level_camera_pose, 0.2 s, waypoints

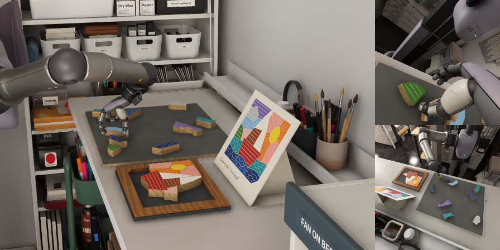R -218 602 1717, 0 100 0, -98 0 20, 46, tips 13 10 104, 20 69 106, 5 69 105, -9 34 55. Base. Camera 675, 0 32 95, 100 0 0
R445651679500600500402500520046t500500500i500500500m500500500r500500500 B500500500

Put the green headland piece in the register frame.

R445653679500600500402500520047
